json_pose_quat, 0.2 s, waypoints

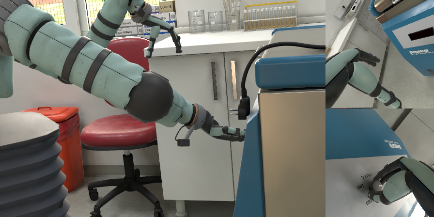R 597 -258 778, 69 -70 -20, 54 67 -51, 21, tips 12 21 104, 18 54 106, 3 55 105. L 560 31 974, 0 0 -100, -100 0 0, 81, tips 13 10 103, 18 -89 104, 3 -89 105. Camera -113 -1188 1147, 46 86 -24, 87 -49 -10
{"right": {"position": [0.597, -0.258, 0.778], "rotation": [0.497, 0.097, 0.768, -0.392], "gripper": 0.021, "thumb": [0.012, 0.021, 0.104], "index": [0.018, 0.054, 0.106], "middle": [0.003, 0.055, 0.105]}, "left": {"position": [0.560, 0.031, 0.974], "rotation": [0.000, 0.708, -0.706, -0.002], "gripper": 0.081, "thumb": [0.013, 0.010, 0.103], "index": [0.018, -0.089, 0.104], "middle": [0.003, -0.089, 0.105]}}

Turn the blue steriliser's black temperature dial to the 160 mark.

{"right": {"position": [0.597, -0.257, 0.778], "rotation": [0.568, 0.246, 0.734, -0.280], "gripper": 0.006, "thumb": [0.014, 0.035, 0.101], "index": [0.017, 0.045, 0.102], "middle": [0.003, 0.051, 0.103]}, "left": {"position": [0.560, 0.032, 0.974], "rotation": [0.000, 0.708, -0.707, -0.001]}}
